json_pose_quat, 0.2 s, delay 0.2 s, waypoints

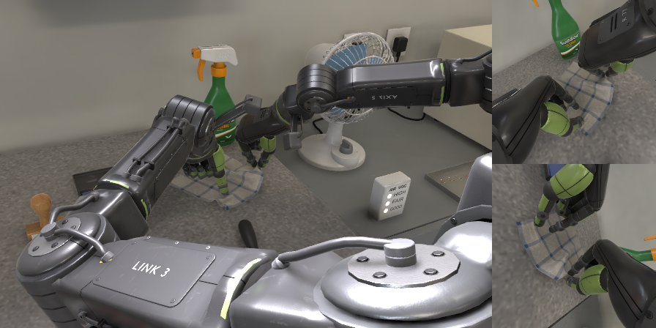R 648 -22 38, 24 -23 -94, 67 74 -1, 0, tips 13 40 125, 16 53 126, 6 45 64, -11 42 57, -22 42 52. L 609 75 36, -9 -32 -94, -99 14 5, 6, tips 15 -32 125, 16 -61 127, 7 -44 74, -9 -40 66, -22 -39 59. Camera -58 380 531, 75 -40 -52, -45 -89 4
{"right": {"position": [0.648, -0.022, 0.038], "rotation": [0.153, 0.354, 0.920, -0.065], "gripper": 0.000, "thumb": [0.013, 0.040, 0.125], "index": [0.016, 0.053, 0.126], "middle": [0.006, 0.045, 0.064], "ring": [-0.011, 0.042, 0.057], "little": [-0.022, 0.042, 0.052]}, "left": {"position": [0.609, 0.075, 0.036], "rotation": [0.143, 0.648, -0.742, 0.094], "gripper": 0.006, "thumb": [0.015, -0.032, 0.125], "index": [0.016, -0.061, 0.127], "middle": [0.007, -0.044, 0.074], "ring": [-0.009, -0.040, 0.066], "little": [-0.022, -0.039, 0.059]}}

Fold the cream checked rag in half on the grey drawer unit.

{"right": {"position": [0.649, -0.022, 0.038], "thumb": [0.016, 0.051, 0.121], "index": [0.018, 0.041, 0.122], "middle": [0.006, 0.044, 0.063], "ring": [-0.011, 0.043, 0.056], "little": [-0.022, 0.041, 0.051]}, "left": {"position": [0.603, 0.080, 0.035], "rotation": [0.140, 0.684, -0.708, 0.103], "gripper": 0.021, "thumb": [0.015, -0.021, 0.125], "index": [0.015, -0.072, 0.126], "little": [-0.021, -0.039, 0.059]}}
